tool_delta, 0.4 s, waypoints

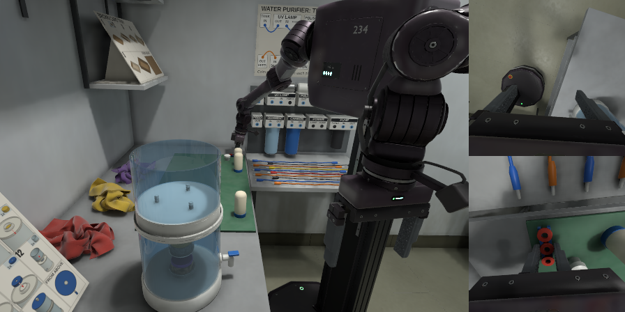R 26 536 1405, -17 99 -1, 1 -1 -100, 25. L 209 273 321, 0 100 0, -98 0 -19, 110. Base. Camera 1322, 1 36 93, 100 -3 0

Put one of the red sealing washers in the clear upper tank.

R495500470500500500494 L500500500500500500500 B500500500
